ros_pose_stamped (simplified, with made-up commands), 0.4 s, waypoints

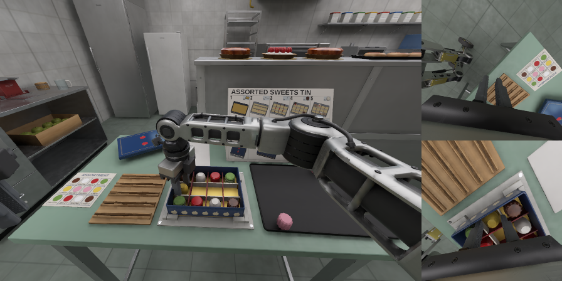R 453 48 902, 0 0 -100, 88 -48 0, 39. L 308 310 1032, 0 0 -100, 94 34 0, 16. Base. Camera 129 -9 1270, 84 -9 -54, -10 -99 0
right_pose: {position: {x: 0.4532, y: 0.0476, z: 0.9023}, orientation: {x: -0.859, y: -0.512, z: 0.001, w: 0.000}}
right_gripper: {position: 0.0391}
left_pose: {position: {x: 0.3078, y: 0.3103, z: 1.0316}, orientation: {x: 0.573, y: 0.820, z: -0.001, w: 0.002}}
left_gripper: {position: 0.0159}
base: {forward: 0.0000, left: 0.0000, turn_left: 0.000}

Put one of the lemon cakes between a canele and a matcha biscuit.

right_pose: {position: {x: 0.4532, y: 0.0475, z: 0.9080}, orientation: {x: -0.859, y: -0.512, z: 0.002, w: 0.000}}
right_gripper: {position: 0.0390}
left_pose: {position: {x: 0.3079, y: 0.3105, z: 1.0318}, orientation: {x: 0.573, y: 0.820, z: -0.001, w: 0.002}}
base: {forward: -0.0001, left: -0.0001, turn_left: 0.000}
